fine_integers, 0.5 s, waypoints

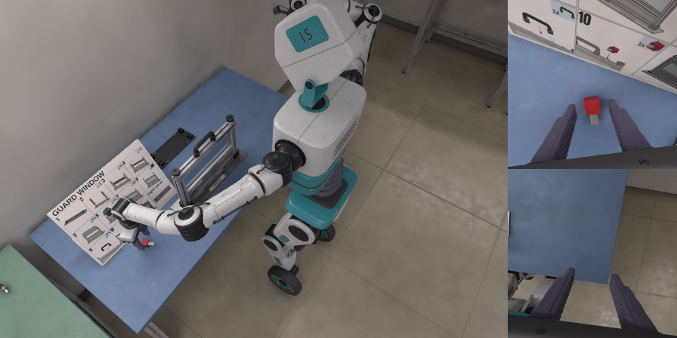R 361 -360 1103, 0 0 -100, 0 -100 0, 58. L 432 591 801, 0 0 -100, 44 -90 0, 52. Base. Camera -267 805 2116, 34 -46 -82, -82 -58 -1
36062,-36029,110340,31397,-52,33,5771,43160,59070,80058,30558,7155,25,5240,0,0,0

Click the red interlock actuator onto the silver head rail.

36076,-36023,110339,31396,-52,31,5771,43204,59055,77776,30558,7163,47,5240,0,-2,-3
